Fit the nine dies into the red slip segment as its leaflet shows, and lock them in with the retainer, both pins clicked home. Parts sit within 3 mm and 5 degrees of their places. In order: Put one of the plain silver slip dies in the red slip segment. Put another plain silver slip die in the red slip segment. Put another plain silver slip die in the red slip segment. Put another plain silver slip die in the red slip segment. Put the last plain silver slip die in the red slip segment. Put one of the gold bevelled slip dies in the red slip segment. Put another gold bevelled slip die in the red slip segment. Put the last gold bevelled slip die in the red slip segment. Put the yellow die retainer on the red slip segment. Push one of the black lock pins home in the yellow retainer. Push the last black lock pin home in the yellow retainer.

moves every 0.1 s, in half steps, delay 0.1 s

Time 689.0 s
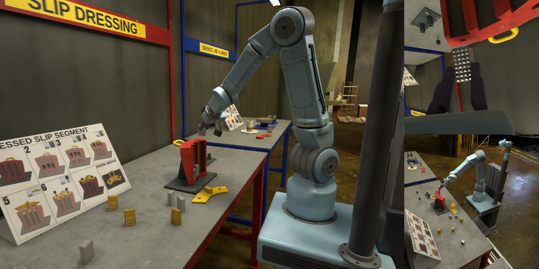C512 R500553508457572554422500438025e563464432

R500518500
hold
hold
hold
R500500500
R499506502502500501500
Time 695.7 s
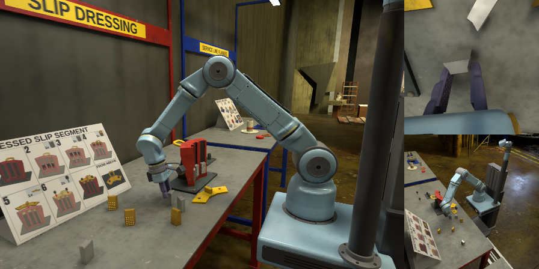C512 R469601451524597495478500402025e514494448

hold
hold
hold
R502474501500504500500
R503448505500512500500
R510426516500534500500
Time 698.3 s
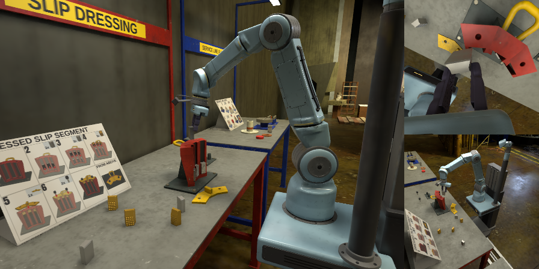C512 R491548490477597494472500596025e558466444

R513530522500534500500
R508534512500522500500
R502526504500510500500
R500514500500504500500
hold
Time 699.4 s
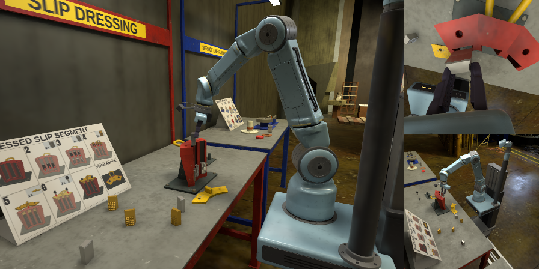C512 R494556495476597500499500600025e556467444

R498524499
R500534500
R500544500
R500550500
R500556500
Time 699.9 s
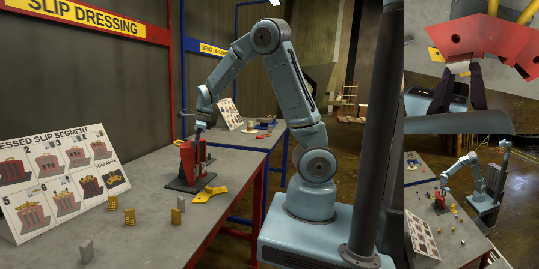C512 R494565495476597500499500600025e551468446

R502558501
R502550501
R500542500
R500530500
R500520500500500500514
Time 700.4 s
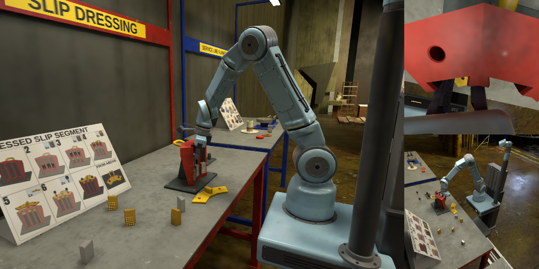C512 R494579495476597500499500600025e543473450

R500508500500500500504
hold
R500500500
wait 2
R526492501
R550486500
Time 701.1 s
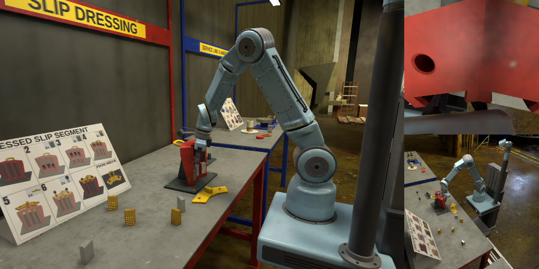C512 R494582495476597500499500600029e542474452

R556484487500500497500
R540490468500502494511
R504496443500502494500
R469502419501504493500
R442512407501506490500
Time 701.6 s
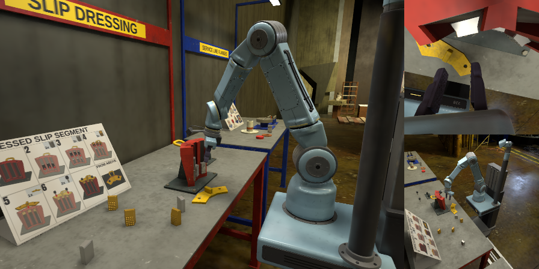C512 R503579488478598500500500600040e550469447

R431514402500506487500
R425514400499506486500
R420512396499506486500
R420512399499506486500
R423514401499506486500
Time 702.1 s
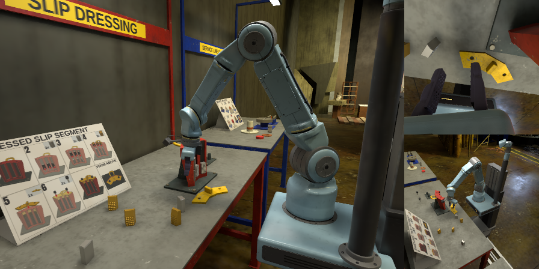C512 R484582461490599501506500600040e538474429

R422516400499508486500
R423516401499508486500
R425514403497506485500
R427514404497506485500
R425516400497508485500
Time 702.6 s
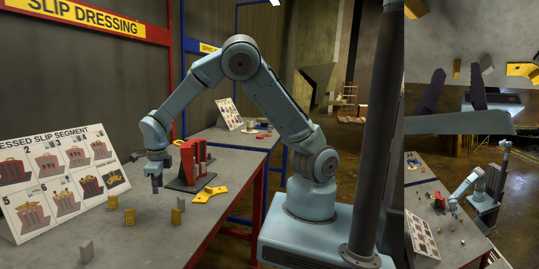C512 R463586434504600500513499599040e523488410

R425516400498508487500
R425514403498506487500
R427514404496504489500
R433514415496504492500
R439512423498504493500
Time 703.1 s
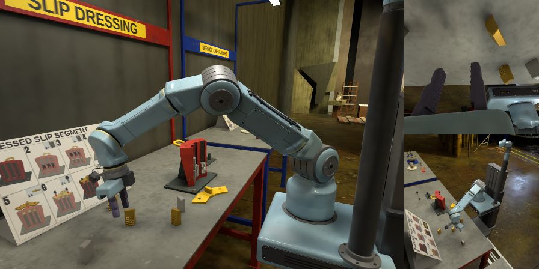C512 R443590407517598497519499598040e509509400

R447510432500504494500
R454514443498504496500
R459518452498502496500
R470518467
R483518480
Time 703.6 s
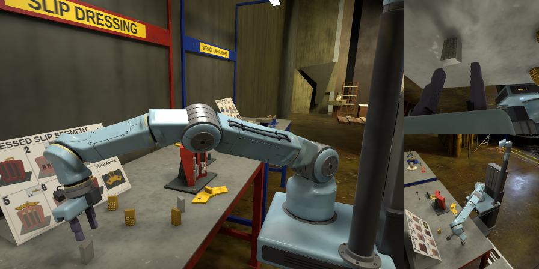C512 R429594389523597496522499597040e497532400

hold
hold
R499500502
hold
R498502499
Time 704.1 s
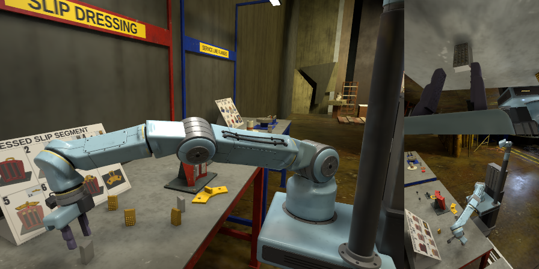C512 R427596386523597496522499597040e495538401

R497514497
R494526498498498499500
R496526499
R497518500
R500510500
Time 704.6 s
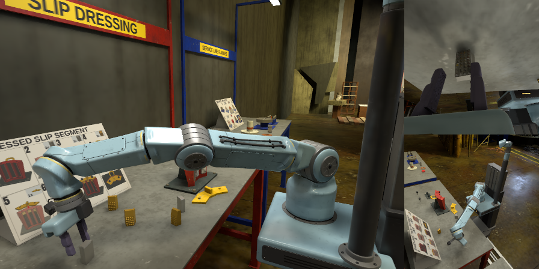C512 R426600386524597495522500598040e494542401

R500504500
hold
R500500500502500501460
hold
hold
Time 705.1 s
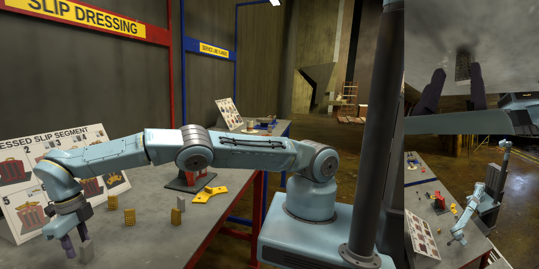C512 R426602386524597495521499598040e494543401

hold
hold
hold
hold
hold
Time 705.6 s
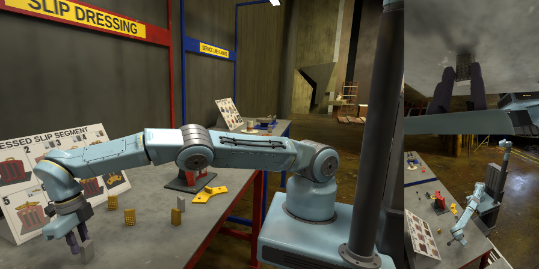C512 R426602386523597496521499598025e494542401

hold
hold
R505478507500498500500
R511456517500494500500
R527442539499484502500
R539444559498472499500
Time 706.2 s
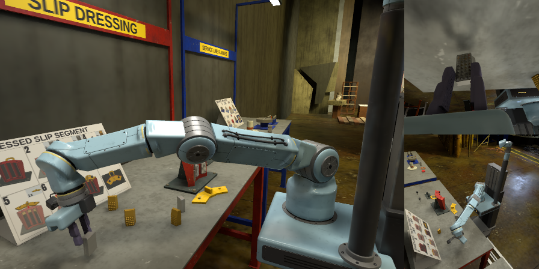C512 R428596389523597496518499598025e496537401

R551444577500458497500
R556450592501446498500
R564450598500436500500
R562450597500432500500
R559452597501428498500
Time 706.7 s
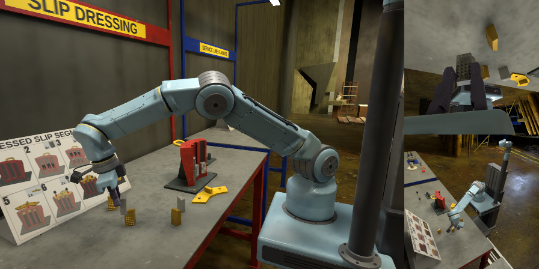C512 R441583409523597506477500597025e507509403

R558454596501426498500
R556456595501422498500
R555456590501424498500
R551458588501424498500
R550458587500424500500
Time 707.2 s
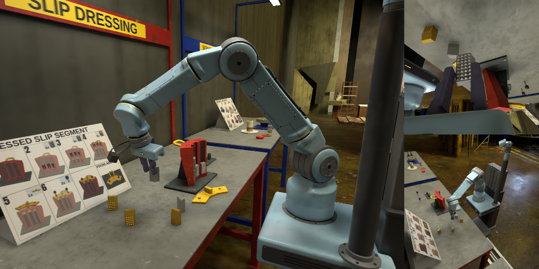C512 R458570437512597521415499553025e523487415

R548458585500424500500
R551456588501422498500
R553456586501424498500
R551456585500426500500
R551456585500428500500
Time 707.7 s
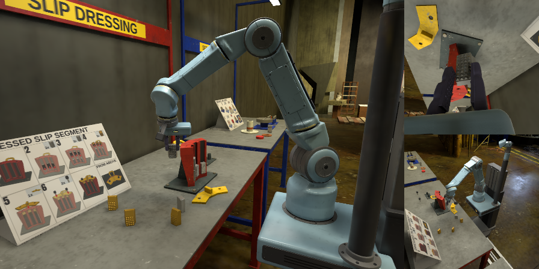C512 R472559461495597523401499483025e542472430

R549460581500434500500
R545464574501440498500
R546464576501446498500
R549466575500450500500
R547476574502452501500
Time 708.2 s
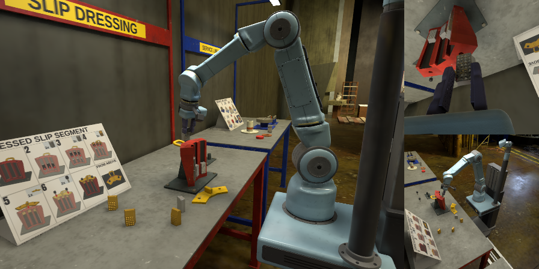C512 R486549483483597516427499431025e559465441

R544490571502458501500
R536512559501466498500
R523534538501474498500
R513542519500482500500
R505532507502492501500
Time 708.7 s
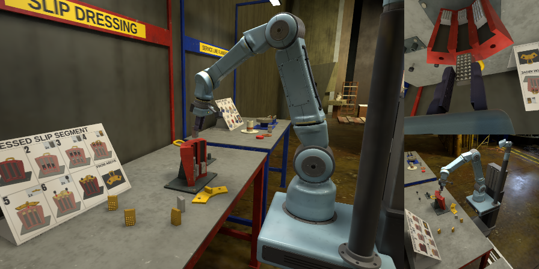C512 R495552498479597510454499411025e563465448

R502518501502496501500
R500508500
hold
R500498500
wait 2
R500506500
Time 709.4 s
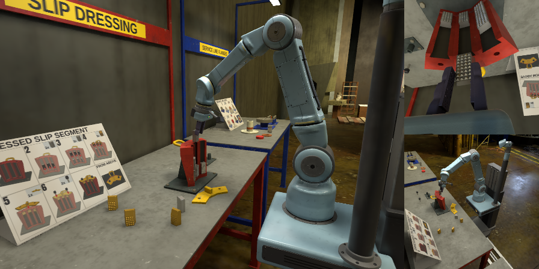C512 R496555499478597510456499410025e562465449

R500514500498500499500
R500518500
R500518500
R500524500
R500534500
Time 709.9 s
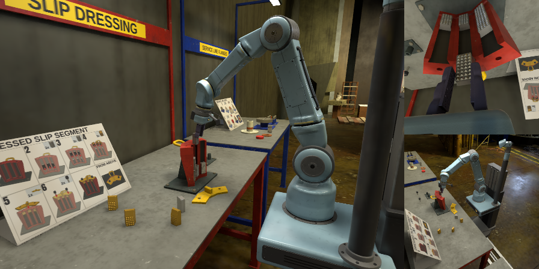C512 R496559499478597509456499410025e560466450

R500544500
R500552500
R498558499
R498556499
R501550498
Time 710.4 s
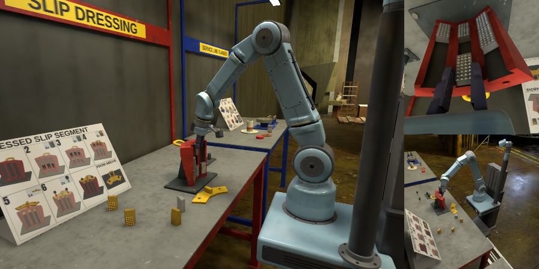C512 R495570499479597509456499410025e554469454

R501540498
R500528500
R500520500500500500515
R500508500500500500504
R501506498
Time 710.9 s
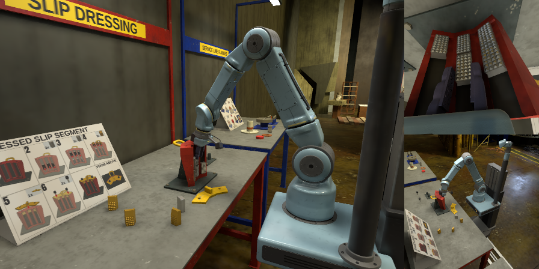C512 R495581499478597510456499410027e548472458

hold
hold
hold
R520500486
R539494470
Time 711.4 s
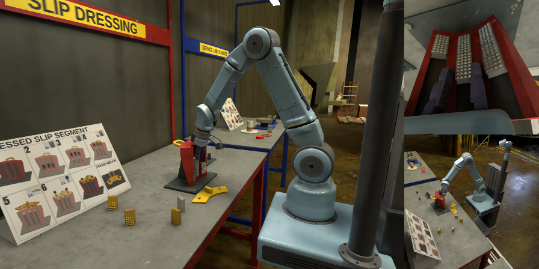C512 R495582499479597510456500410029e548472458

R546488455499500502500
R538492443499498502511
R519504425500490500500
R501514406500478500500
R479520401500458500500
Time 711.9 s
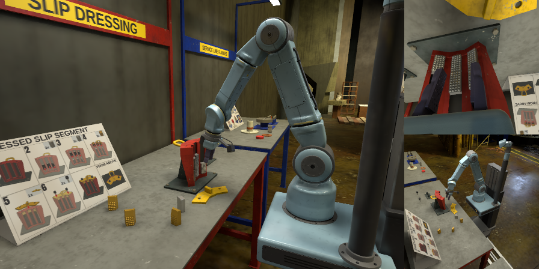C512 R504581482478597508461499408040e557467451

R465524402500440500500
R460526408500432500500
R461526412500430500500
R460526414500430500500
R459528416500434500500
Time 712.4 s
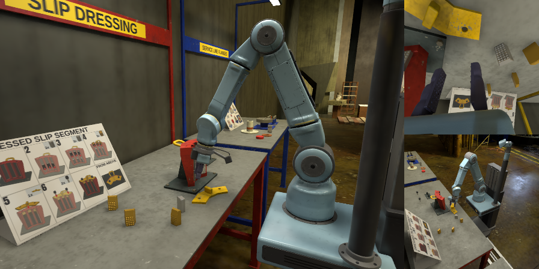C512 R496587459476597497512500401040e551469450

R465528426500448500500
R472526440499464502500
R483524462499480502500
R491518482500492500500
R497510495500498500500
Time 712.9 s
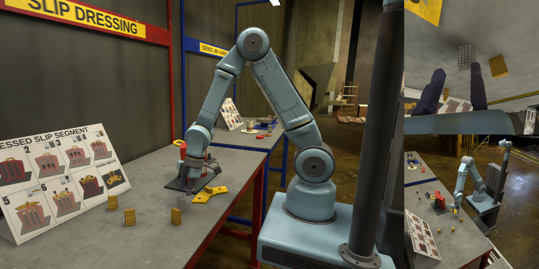C512 R488594441480597487552500415040e540475451

hold
R500500500
hold
hold
hold
R498514499500502500500
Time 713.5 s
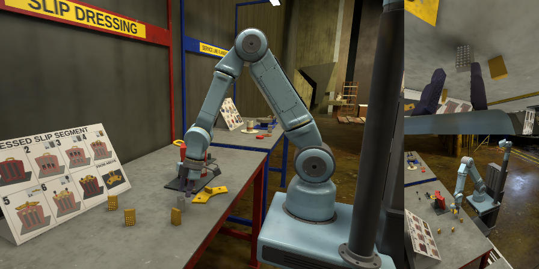C512 R487596441480597487553500415040e538476451

R497528497500504500500
R497528497
R500520500500502500500
hold
hold
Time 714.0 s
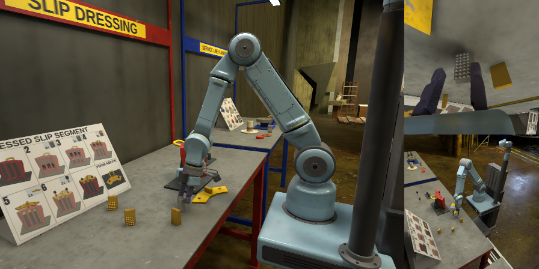C512 R487601440480597487551500414040e533479452

hold
R500500500500500500460
hold
hold
hold
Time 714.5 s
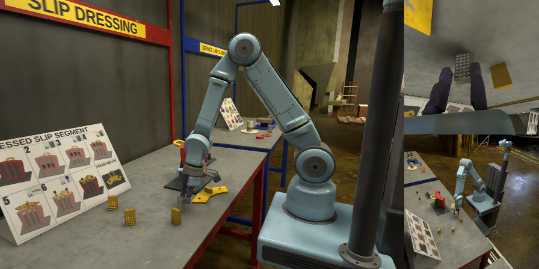C512 R487601440480597487551500414025e533479452

hold
hold
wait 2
R502472501
R502442504
R513418516
